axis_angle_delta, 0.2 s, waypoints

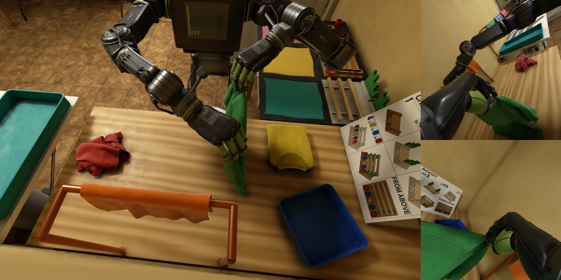R 653 133 354, 25 45 -86, 42 75 52, 0, tips 15 47 121, 20 58 125, 4 54 124, -12 51 121, -28 53 109. L 417 132 353, 18 -24 -95, -59 75 -30, 0, tips 17 -45 122, 24 -56 126, 4 -53 124, -13 -50 122, -28 -51 109. Base. Camera 907 92 812, -51 -5 -86, -10 100 0

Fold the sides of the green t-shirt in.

right position: -0.2 2.0 2.0; rotation: 0.92 -0.32 -0.21 0.4; thumb: 0.3 2.1 -1.1; index: 0.0 -1.7 -0.7; middle: 0.0 -0.5 -0.2; ring: 0.0 0.1 0.0; little: 0.0 0.0 0.0
left position: -0.2 2.0 2.0; rotation: 0.57 0.36 -0.74 2.8; thumb: 0.2 -2.5 -1.3; index: -0.5 1.7 -0.7; middle: 0.1 0.6 -0.3; ring: 0.0 -0.1 0.0; little: 0.0 -0.1 0.0
base: 0.0 0.1 0.0
